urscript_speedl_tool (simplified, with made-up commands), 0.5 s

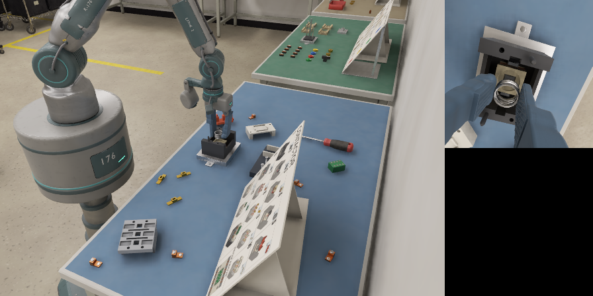R -38 651 1032, 0 100 3, -90 -1 43, 29. Base. Camera 732, -1 57 82, 100 2 0

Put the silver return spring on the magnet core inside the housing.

speedl(in_tool([0.007, -0.001, 0.019, -0.01, 0.01, -0.02]), a=5)
rq_move(200)
set_base([0.000, 0.000, 0.000])
